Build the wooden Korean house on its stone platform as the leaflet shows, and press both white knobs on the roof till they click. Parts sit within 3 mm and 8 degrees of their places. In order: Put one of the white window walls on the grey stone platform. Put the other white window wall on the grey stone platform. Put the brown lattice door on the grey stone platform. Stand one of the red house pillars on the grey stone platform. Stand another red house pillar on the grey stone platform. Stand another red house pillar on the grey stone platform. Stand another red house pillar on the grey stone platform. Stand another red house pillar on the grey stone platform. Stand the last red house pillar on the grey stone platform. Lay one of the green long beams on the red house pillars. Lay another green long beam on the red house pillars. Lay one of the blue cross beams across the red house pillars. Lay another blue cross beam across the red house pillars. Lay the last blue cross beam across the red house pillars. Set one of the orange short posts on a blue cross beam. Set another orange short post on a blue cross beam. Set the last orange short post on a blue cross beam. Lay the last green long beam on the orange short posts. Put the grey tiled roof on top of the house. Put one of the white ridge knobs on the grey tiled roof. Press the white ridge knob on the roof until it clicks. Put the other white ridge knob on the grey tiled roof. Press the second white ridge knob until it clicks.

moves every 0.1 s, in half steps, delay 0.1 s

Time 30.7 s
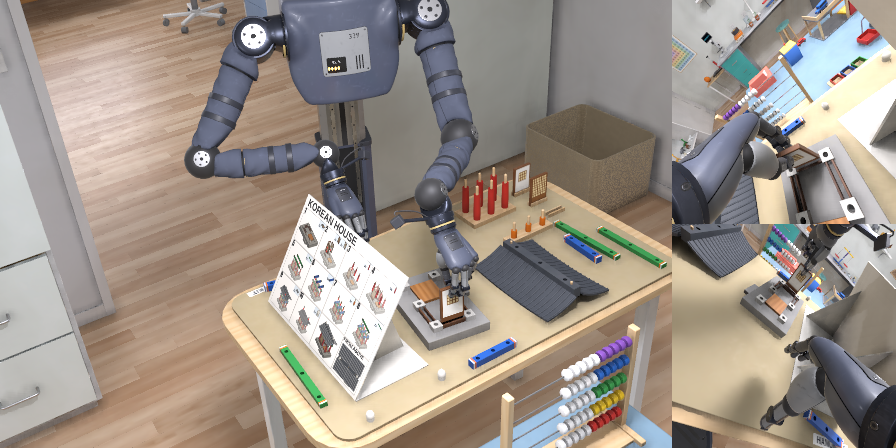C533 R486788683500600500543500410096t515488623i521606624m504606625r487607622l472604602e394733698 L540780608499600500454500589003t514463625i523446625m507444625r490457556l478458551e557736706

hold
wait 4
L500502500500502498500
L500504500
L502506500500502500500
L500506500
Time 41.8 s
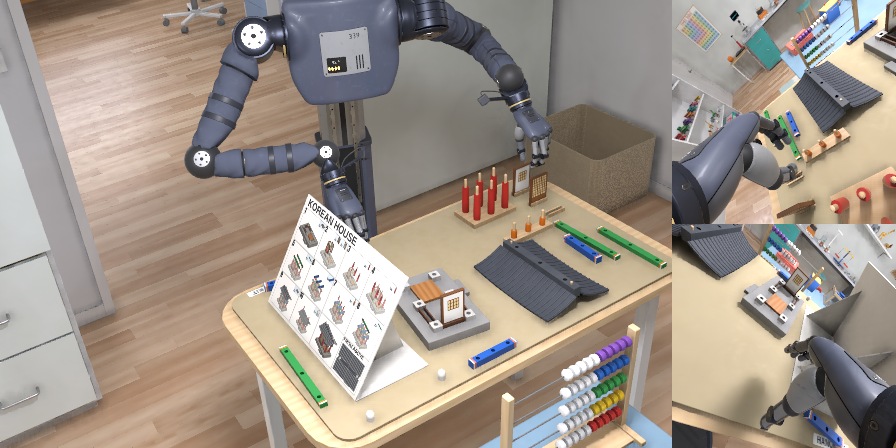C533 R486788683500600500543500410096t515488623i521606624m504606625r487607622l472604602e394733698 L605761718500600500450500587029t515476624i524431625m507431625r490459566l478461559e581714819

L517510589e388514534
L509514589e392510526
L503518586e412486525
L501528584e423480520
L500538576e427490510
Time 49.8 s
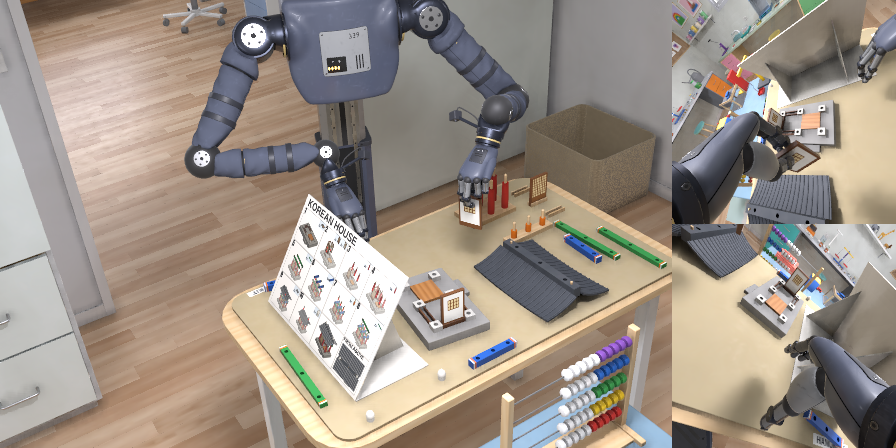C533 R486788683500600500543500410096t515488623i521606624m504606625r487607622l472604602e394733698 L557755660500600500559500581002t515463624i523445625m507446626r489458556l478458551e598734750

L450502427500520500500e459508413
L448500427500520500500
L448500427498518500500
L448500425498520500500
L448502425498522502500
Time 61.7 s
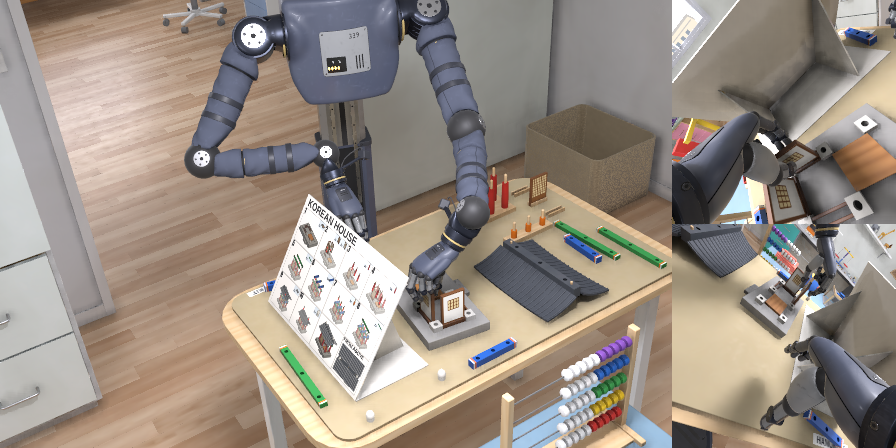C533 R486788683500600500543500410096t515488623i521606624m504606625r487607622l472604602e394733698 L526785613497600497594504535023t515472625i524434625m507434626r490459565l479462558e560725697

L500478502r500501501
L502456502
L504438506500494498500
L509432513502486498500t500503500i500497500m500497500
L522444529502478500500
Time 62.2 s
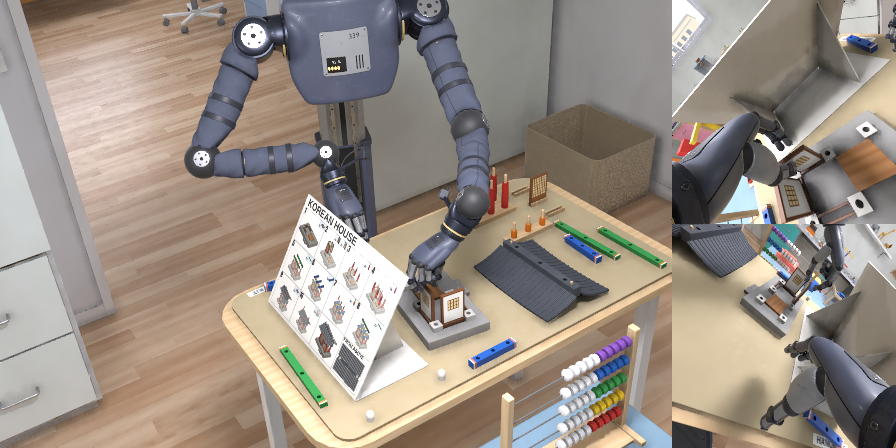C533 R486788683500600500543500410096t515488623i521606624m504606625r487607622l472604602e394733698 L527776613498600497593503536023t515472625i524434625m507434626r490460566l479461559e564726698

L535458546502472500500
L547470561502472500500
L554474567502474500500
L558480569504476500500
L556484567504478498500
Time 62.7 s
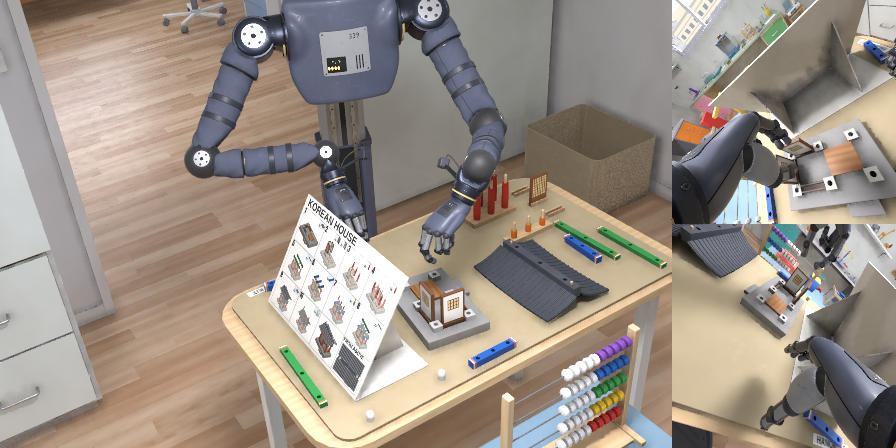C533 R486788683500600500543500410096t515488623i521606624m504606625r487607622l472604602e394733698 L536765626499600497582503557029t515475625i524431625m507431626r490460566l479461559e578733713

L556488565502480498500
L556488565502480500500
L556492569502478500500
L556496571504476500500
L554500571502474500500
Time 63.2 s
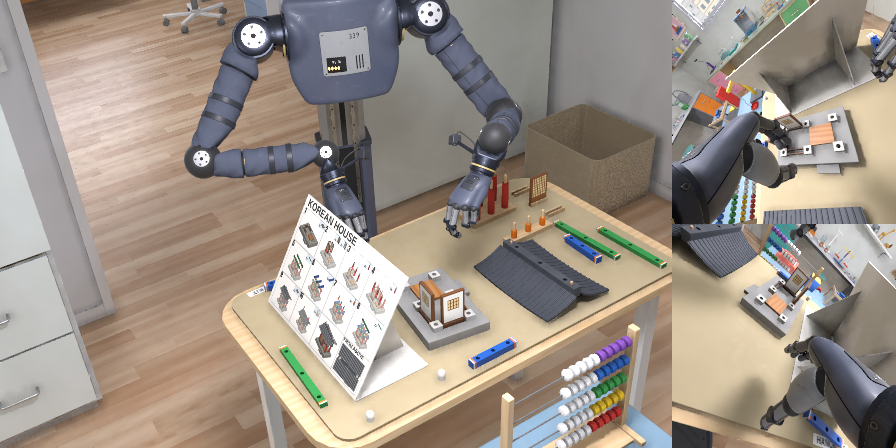C533 R486788683500600500543500410096t515488623i521606624m504606625r487607622l472604602e394733698 L553761647500600499567501574029t515475625i524431625m507431626r490460566l479461559e593735739

L552502571502472500500
L552504573502470498500
L552502575502470498500e518490595
L552500575500472500500
L554500573500472500500
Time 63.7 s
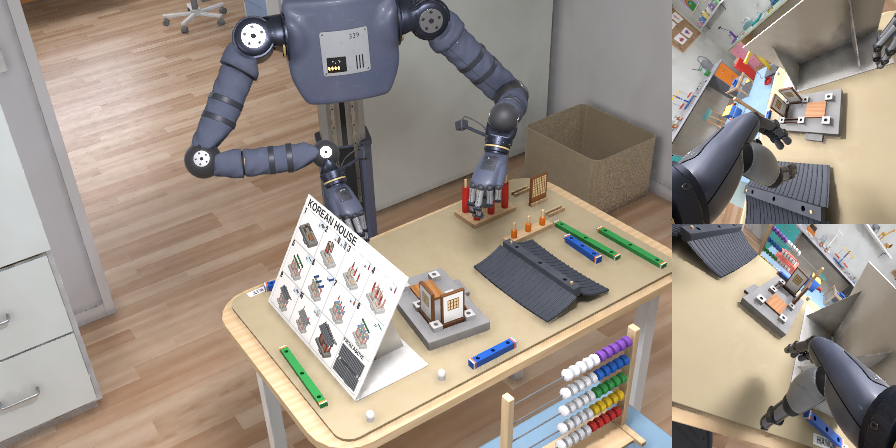C533 R486788683500600500543500410096t515488623i521606624m504606625r487607622l472604602e394733698 L566762665500600500547500588029t515475625i524431625m507431626r490460566l479461559e599734759

L556500571502472500500
L556500569502472500500
L556502569500472498500e481486587
L554502569500472498500e469490584
L554502571502472500500e461490582
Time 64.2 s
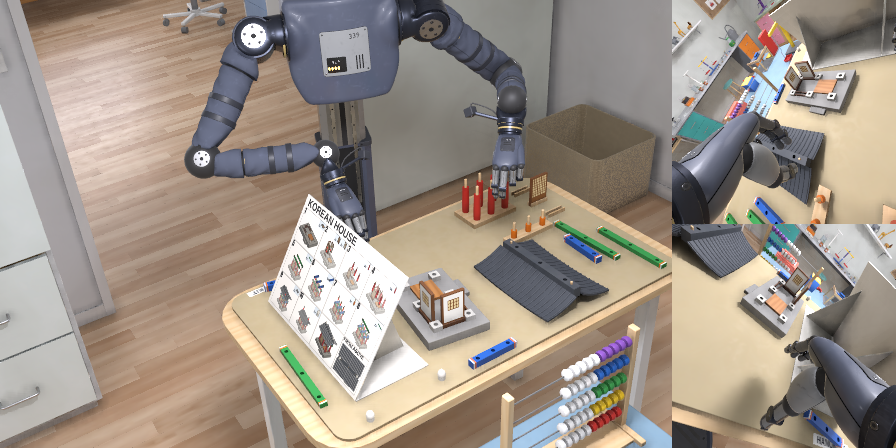C533 R486788683500600500543500410096t515488623i521606624m504606625r487607622l472604602e394733698 L581762684500600499522501598029t515475625i524431625m507431626r490460566l479461559e599728785

L554502573502472500500
L550504573502472500500
L548506573502472500500
L550506573500470498500
L552508575500470498500
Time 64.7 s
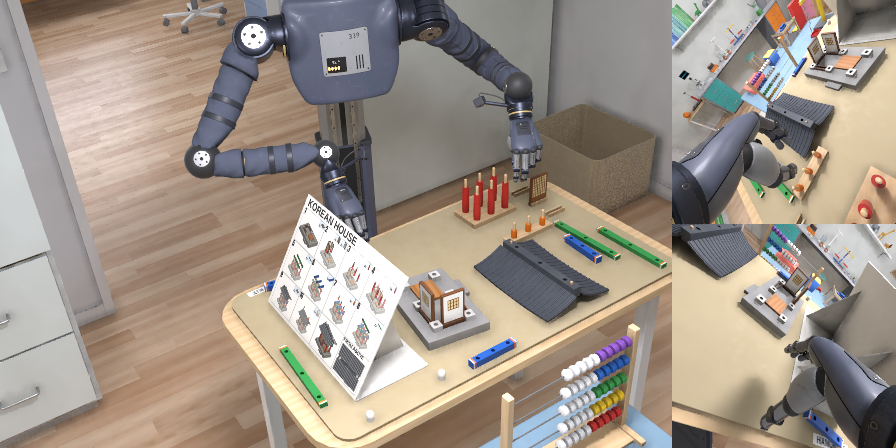C533 R486788683500600500543500410096t515488623i521606624m504606625r487607622l472604602e394733698 L595762704499600500495500600029t515475625i524431625m507431626r490460566l479461559e586725806

L552508577502470500500
L552510577502470500500e437490542
L552514575500470500500e422512526
L548518575500472500500e425514520
L540530570502476500500e448494525
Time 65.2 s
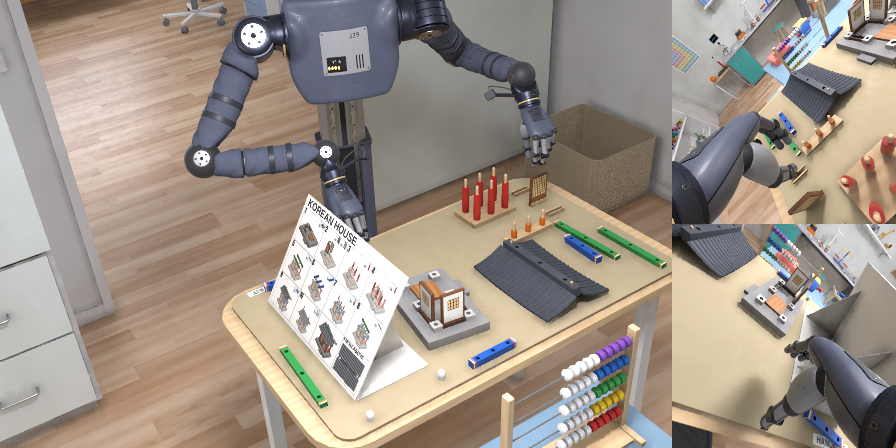C533 R486788683500600500543500410096t515488623i521606624m504606625r487607622l472604602e394733698 L609765724500600499467500595029t515475625i524431625m507431626r490460566l479461559e568723819

L534544564502478498500e463484524
L525564550500482498500e463502510
L514576531500486500500
L505564512500492500500
L500544502
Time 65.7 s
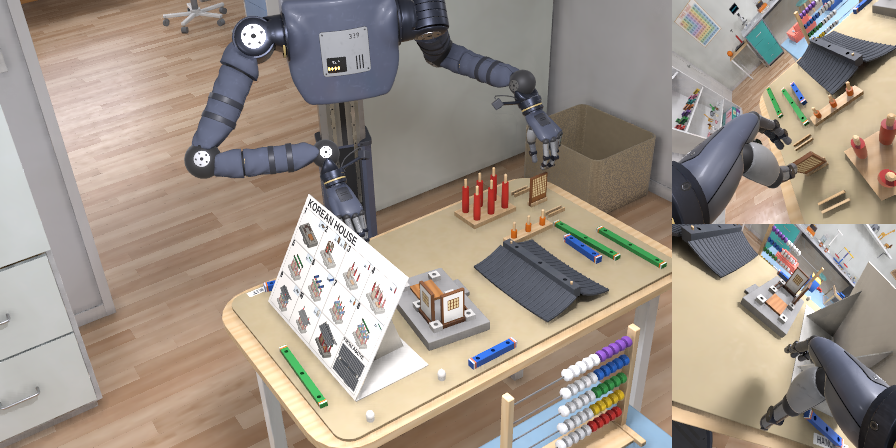C533 R486788683500600500543500410096t515488623i521606624m504606625r487607622l472604602e394733698 L617778739500600500450500587029t515475625i524431625m507431626r490460566l479461559e557724822

L498522498
hold
hold
L500512500t500499500i500501500m500501500
L500524498
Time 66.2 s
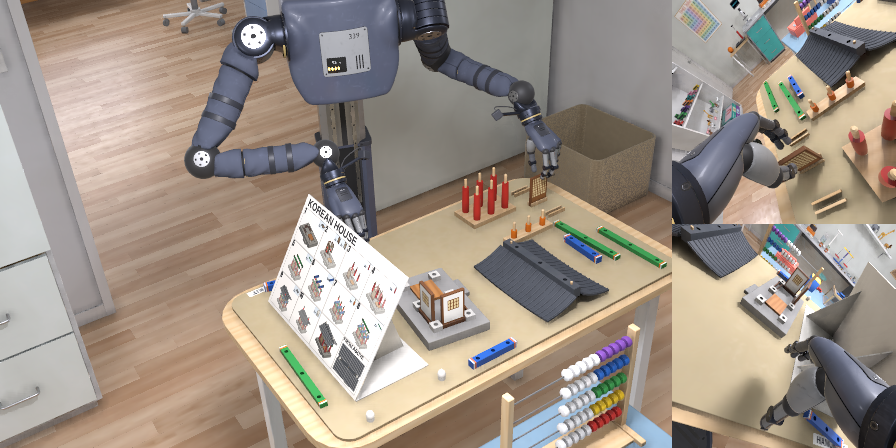C533 R486788683500600500543500410096t515488623i521606624m504606625r487607622l472604602e394733698 L617784740500600500449500586029t515475625i524431625m507431626r490460566l479461559e555726821

L500530498
L498528500
L498518502
hold
hold
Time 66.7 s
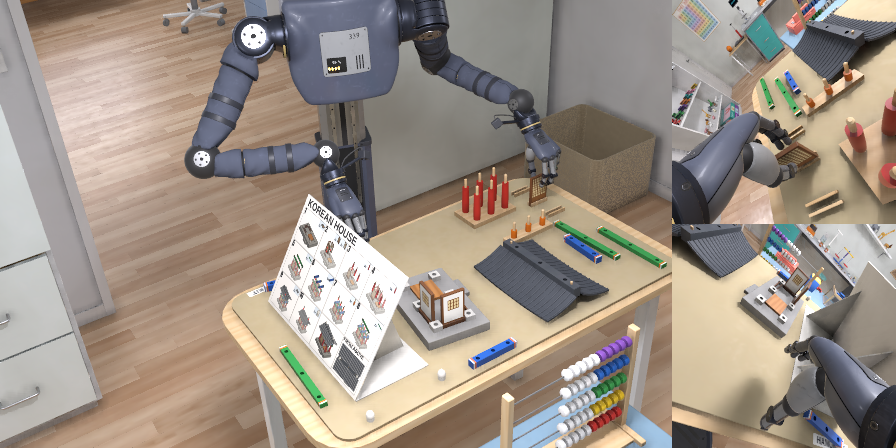C533 R486788683500600500543500410096t515488623i521606624m504606625r487607622l472604602e394733698 L617791739500600500449500586027t515474625i524432625m507432626r490460566l479461559e555728819

hold
Lt500493500i500505500m500506500
hold
Li500505500m500506500
Lt500494500i500505500m500506500
Lt500494500i500505500m500506500
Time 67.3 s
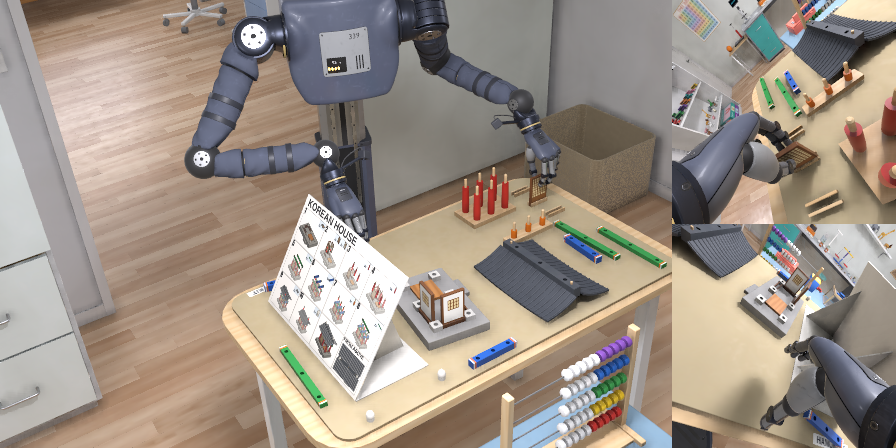C533 R486788683500600500543500410096t515488623i521606624m504606625r487607622l472604602e394733698 L617791739500600500449500586016t515468625i524437625m507437626r490460566l479461559e555728819

Lt500494500i500505500m500506500
Lt500494500i500506500m500506500
Lt500499499i500506500m499501499
Lt500499499
Lt501490497i499502499m499504498r500500499
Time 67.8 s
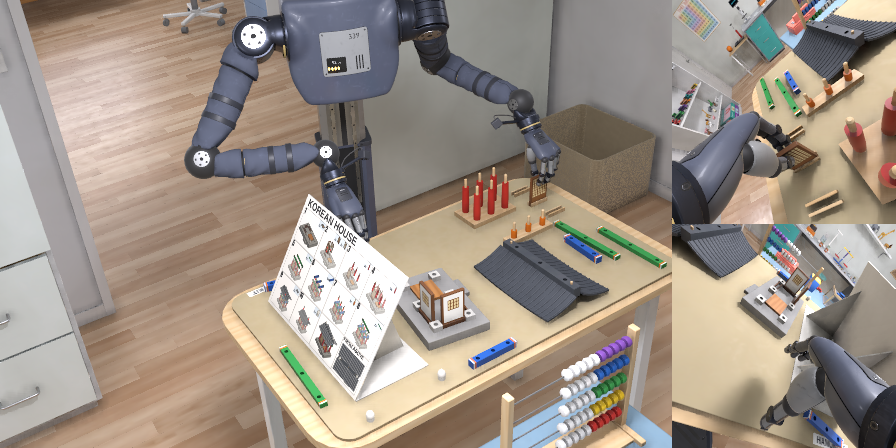C533 R486788683500600500543500410096t515488623i521606624m504606625r487607622l472604602e394733698 L617791739500600500449500586005t515464626i525443626m507444626r490460566l479461559e555728819

Lt501483495i498503498m500507498r500500497l500500498
Lt502479493i498505497m500509497l501500497
Lt502482494i498507497r500500497
L500488500i498508497r500500497l501499498
L500466500m499510495l500500498
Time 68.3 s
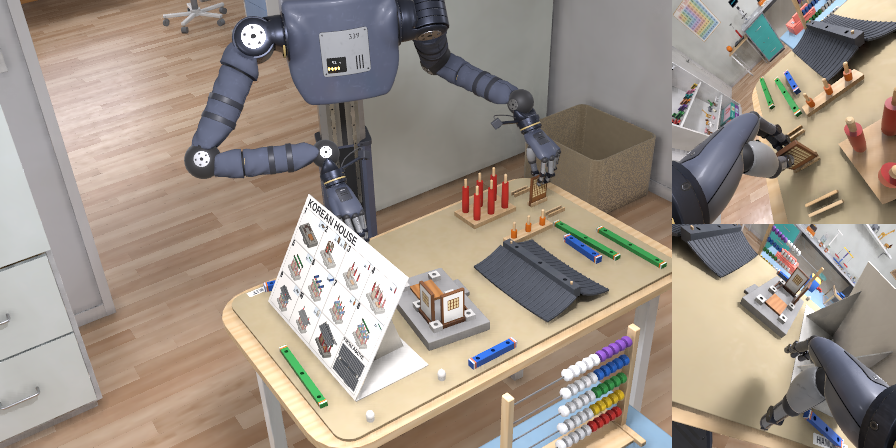C533 R486788683500600500543500410096t515488623i521606624m504606625r487607622l472604602e394733698 L617791739500600500449500586003t515461625i524443626m507444626r490460563l479461557e555728819

L500440498500502500500r500500497l500500498
L500422494500508500500e508488508
L499414486500512500500t501483494i499508497r500499497l500499498e512498499
L498416472500516500500e530498494
L494426458502520500500e541510480
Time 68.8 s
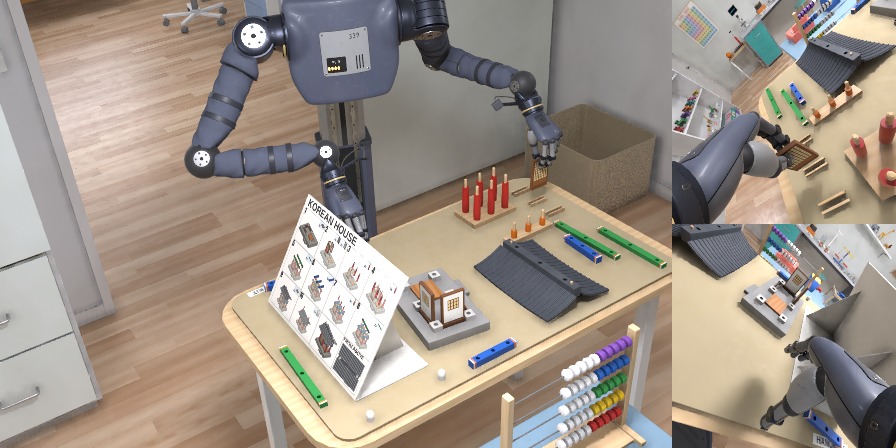C533 R486788683500600500543500410096t515488623i521606624m504606625r487607622l472604602e394733698 L617775738500600500454500589003t515461625i523443626m507444626r490460560l479460554e557725821

L493444446500524500500r500499498l500499498e550516471
L488462439500528500500e558508471
L480480439500530500500
L472488436500532502500r500499499
L466492434500532502500
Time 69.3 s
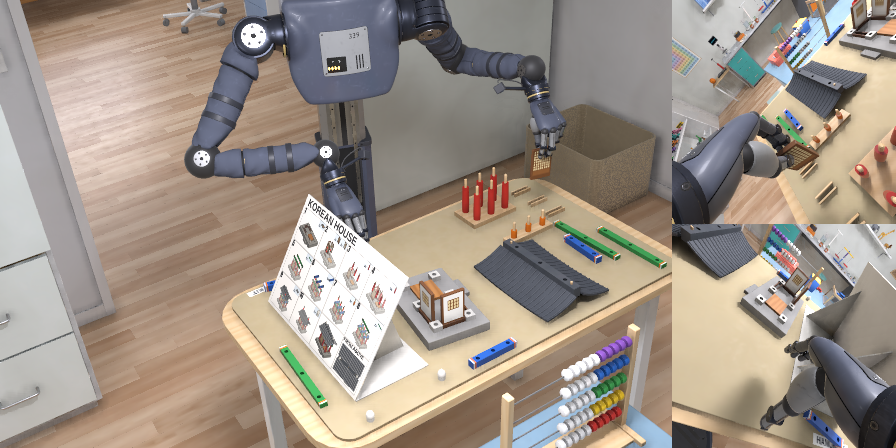C533 R486788683500600500543500410096t515488623i521606624m504606625r487607622l472604602e394733698 L614761724501600500475500597003t515462625i524443625m507444626r490458557l478459551e570727815

L458494431500532500500
L452496429500532500500
L450494427498532500500
L448494427498530500500
L448496427500530500500
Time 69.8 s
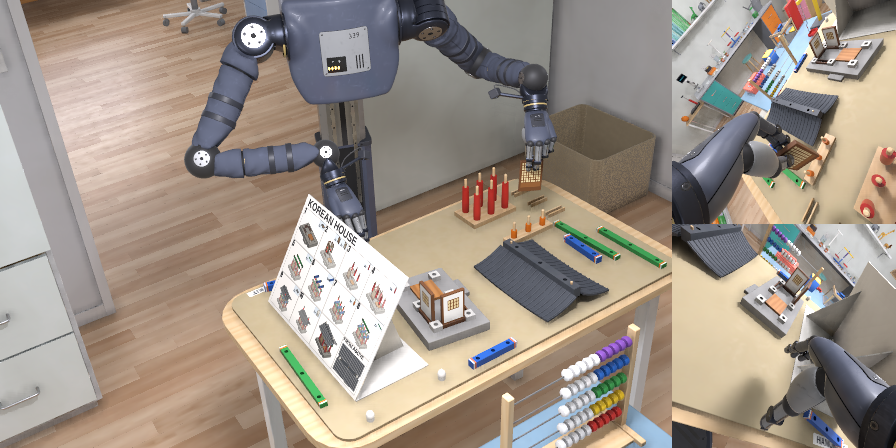C533 R486788683500600500543500410096t515488623i521606624m504606625r487607622l472604602e394733698 L603760705500600500506500600003t515461625i524443625m507444626r490458556l478459551e586727803

L448496427500530502500
L446496427500530502500
L446498427498530500500
L448498425498530500500e531508414
L450498423498530502500e523510407
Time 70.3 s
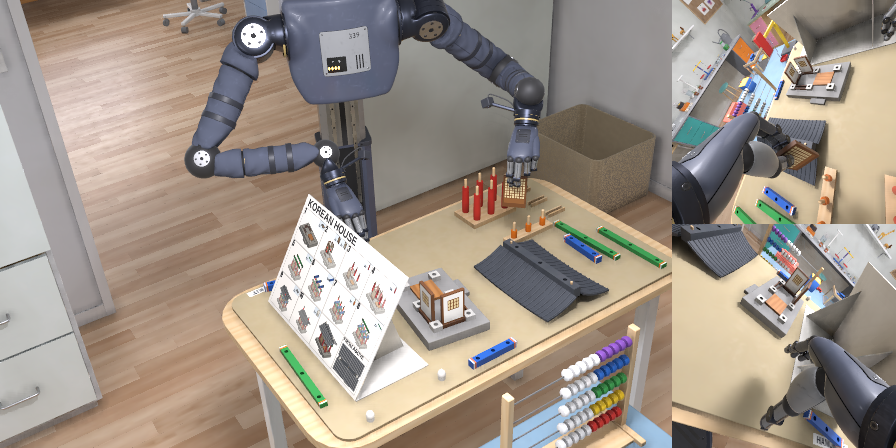C533 R486788683500600500543500410096t515488623i521606624m504606625r487607622l472604602e394733698 L588759685501600501533499594002t515461625i524443625m507444626r490458556l478459551e600727784

L450498423498528502500e513510407
L452502425498526502500e501514408
R500500500 L450502427498524502500e491518407
L448502427500524500500e483518407
L450500425500524500500
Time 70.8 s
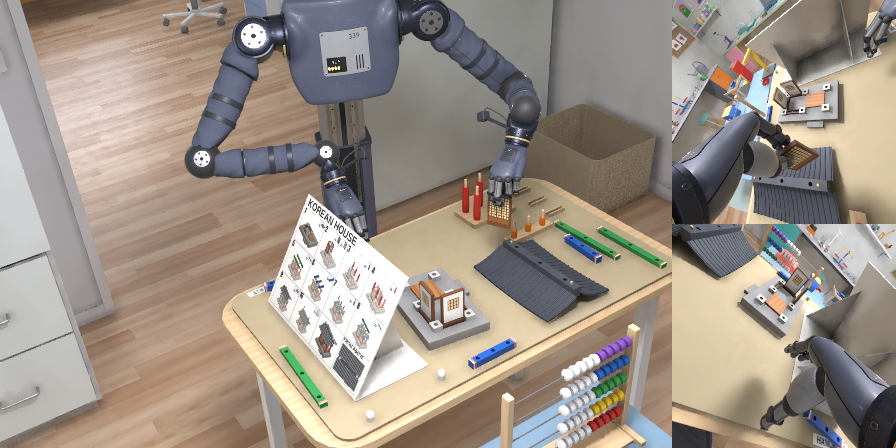C533 R486788683500600500543500410096t515488623i521606624m504606625r487607622l472604602e394733698 L575759665500600500556500583002t515461625i524443625m507444626r490458556l478459551e602731759

L452498425498522502500
L452498425498522502500
L452498427498524500500t501484495i499506498m499511495r500499499
L452498427498526500500
L452500427500526500500
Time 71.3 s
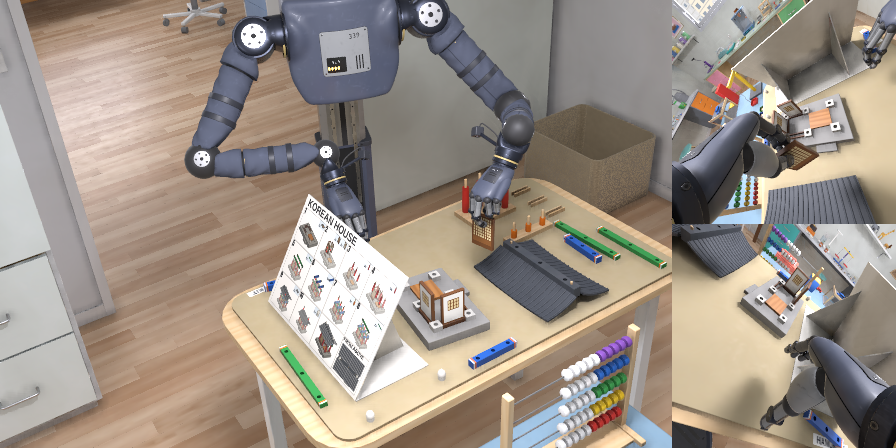C533 R486788683500600500543500410096t515488623i521606624m504606625r487607622l472604602e394733698 L561759643500600500575500566002t515462625i524443625m507445626r490457556l478459551e593732728

L452502427500528500500
L452502431498530500500
L455512441498528500500
L465530454498524500500
L476552471498518500500
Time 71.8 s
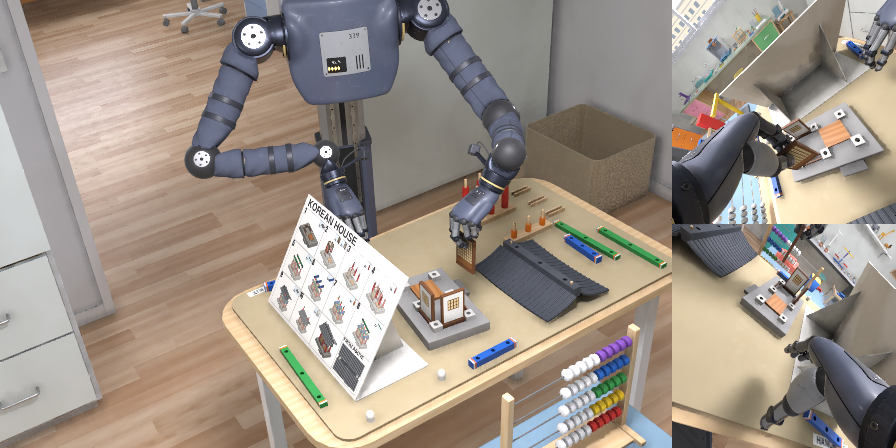C533 R486788683500600500543500410096t515488623i521606624m504606625r487607622l472604602e394733698 L550761626500600500589500546003t516462625i524443626m507445626r490457556l478459551e583727710

L489570485
L496572496500502500500
L500556498
L498532498
L500512500
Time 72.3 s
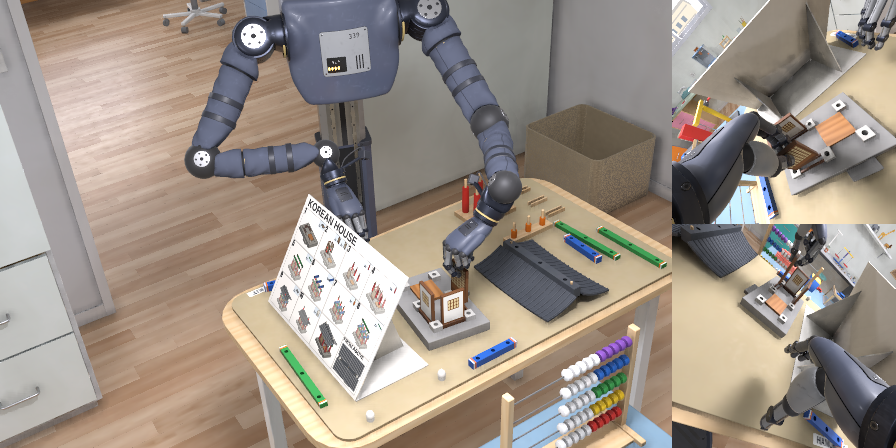C533 R486788683500600500543500410096t515488623i521606624m504606625r487607622l472604602e394733698 L546777621500600500592500539003t516462625i524443626m507445626r490457556l478459551e576727705

hold
hold
hold
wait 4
L502498500t500483494m499510494
hold
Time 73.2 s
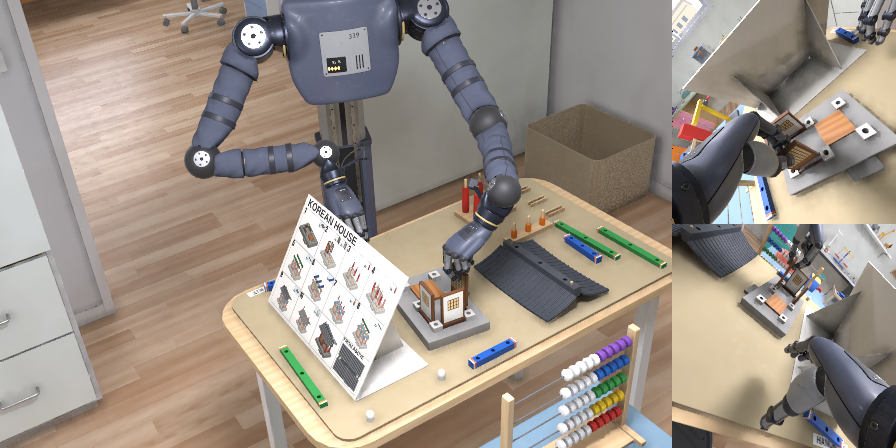C533 R486788683500600500543500410096t515488623i521606624m504606625r487607622l472604602e394733698 L546778621500600500592500539003t516462625i524443626m507445626r490457556l478459551e575728705

hold
hold
L498500502498504500500
L498500502498506500500
L500502502498510500500
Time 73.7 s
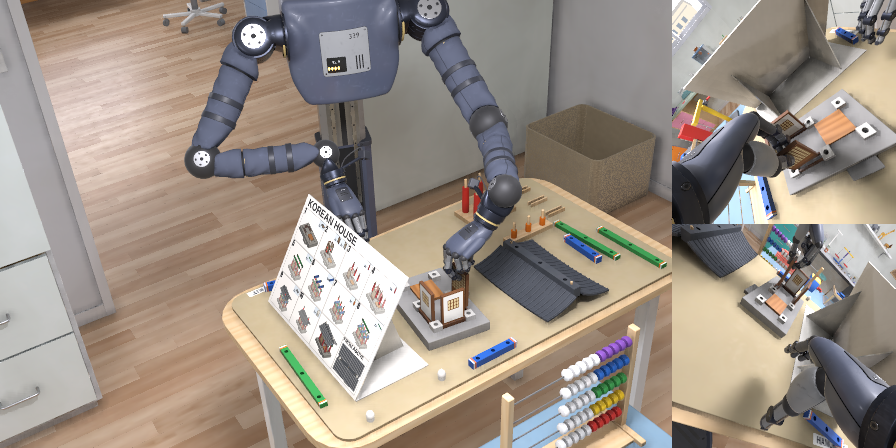C533 R486788683500600500543500410096t515488623i521606624m504606625r487607622l472604602e394733698 L546778621500600500593500538002t515462625i524443626m507445625r490457556l478459551e575728705

L500502502498512500500
L500506502498510498500
L500508502498508498500
L500508502
hold
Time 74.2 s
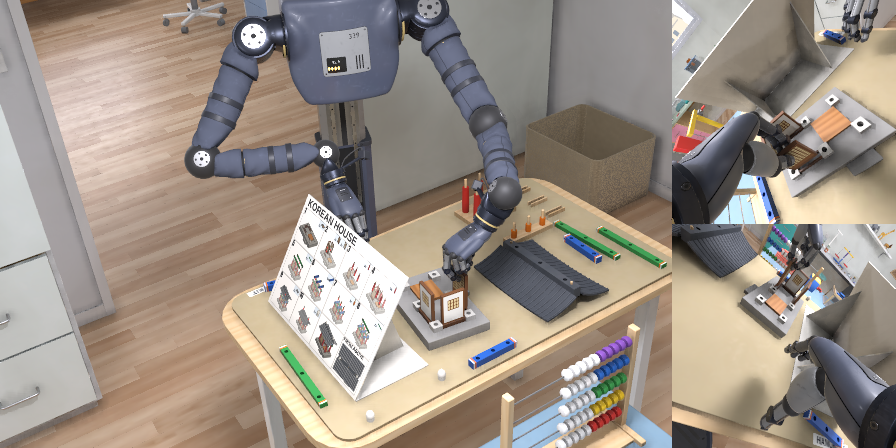C533 R486788683500600500543500410096t515488623i521606624m504606625r487607622l472604602e394733698 L546780622501600498595500530002t515462625i524443626m507445625r490457556l478459551e575727704

L500502500
L500502500
hold
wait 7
L500500502
L500500504
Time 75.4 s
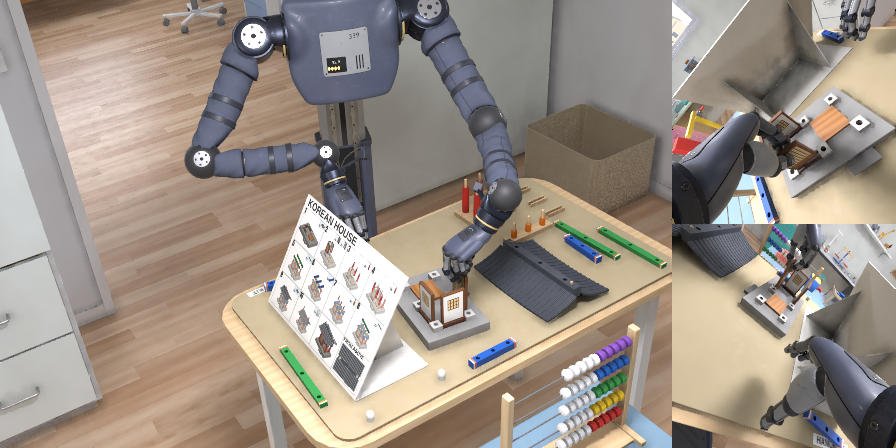C533 R486788683500600500543500410096t515488623i521606624m504606625r487607622l472604602e394733698 L546780622501600498596500529002t515462625i524443626m507445625r490457556l478459551e575727704

L500500504
hold
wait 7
L498502502
L498504502
L498506500
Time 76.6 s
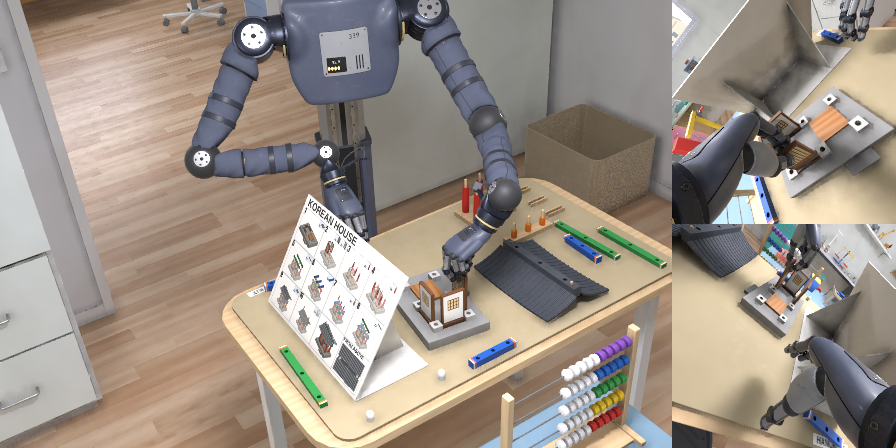C533 R486788683500600500543500410096t515488623i521606624m504606625r487607622l472604602e394733698 L546781622501600498596500529002t515462625i524443626m507445625r490457556l478459551e575728705

L500506498
L500506498
L500506500
hold
L500506502
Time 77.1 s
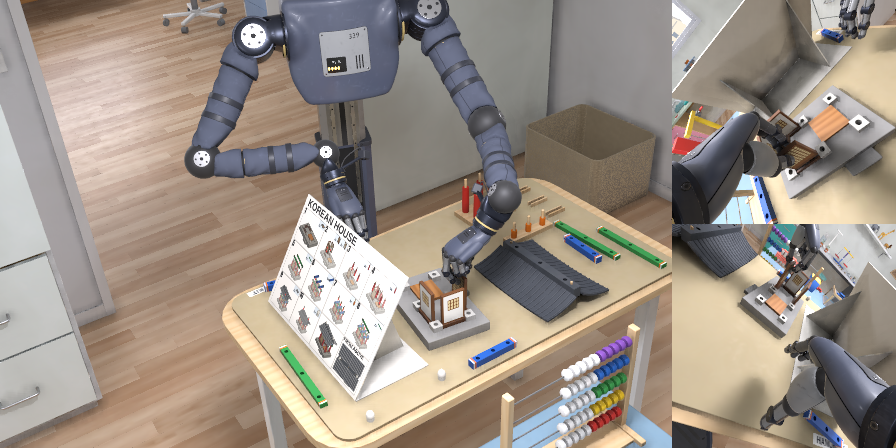C533 R486788683500600500543500410096t515488623i521606624m504606625r487607622l472604602e394733698 L546782622501600497596500529002t515462625i524443625m507445625r490457556l478459551e574728705

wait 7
L500504502
L500502502
L500500502
L500498502
hold
L502500500
L502504500
